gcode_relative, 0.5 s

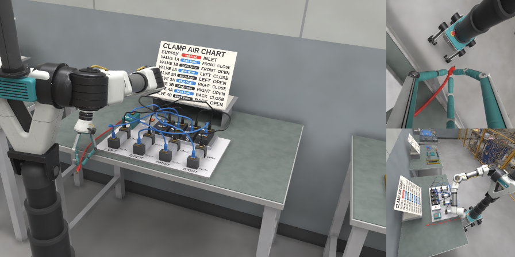R 380 49 810, -34 8 -94, -33 92 20, 15, tips 0 -16 199, 12 7 198, -11 6 197. Base. Camera -938 -674 1803, 86 14 -48, 19 -98 5

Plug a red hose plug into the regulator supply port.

G91 G1 X0.4 Y-0.3 Z-0.5 A0.0 B0.0 C0.0 S20.5
M100 (thumb) 0.0 -1.7 1.6
M100 (index) 3.9 2.2 2.8
M100 (middle) -4.7 2.7 3.0
